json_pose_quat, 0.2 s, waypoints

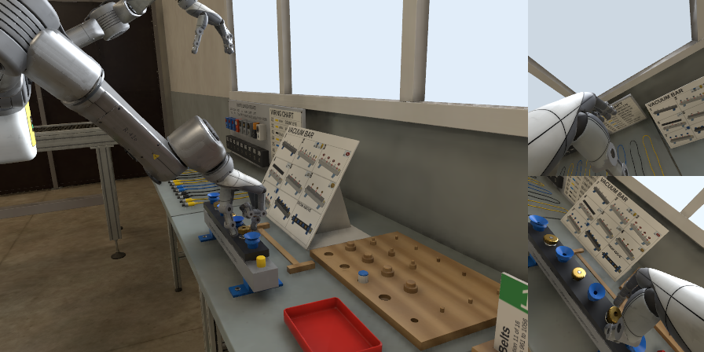R 476 -523 98, -1 0 -100, 100 10 -1, 22, tips 14 24 134, 16 77 135, 7 47 80, -11 44 71. L 674 -30 506, 0 0 -100, -100 0 0, 104, tips 9 10 133, 25 -112 135, 6 -113 135, -11 -113 131. Camera 85 -1242 415, 51 82 -24, 84 -54 -5
{"right": {"position": [0.476, -0.523, 0.098], "rotation": [0.003, -0.671, -0.741, 0.003], "gripper": 0.022, "thumb": [0.014, 0.024, 0.134], "index": [0.016, 0.077, 0.135], "middle": [0.007, 0.047, 0.080], "ring": [-0.011, 0.044, 0.071]}, "left": {"position": [0.674, -0.030, 0.506], "rotation": [0.000, 0.707, -0.707, -0.002], "gripper": 0.104, "thumb": [0.009, 0.010, 0.133], "index": [0.025, -0.112, 0.135], "middle": [0.006, -0.113, 0.135], "ring": [-0.011, -0.113, 0.131]}}

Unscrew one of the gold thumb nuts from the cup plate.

{"right": {"position": [0.476, -0.523, 0.099], "rotation": [0.001, -0.879, -0.478, 0.002], "ring": [-0.011, 0.044, 0.070]}, "left": {"rotation": [0.000, 0.707, -0.707, 0.000]}}
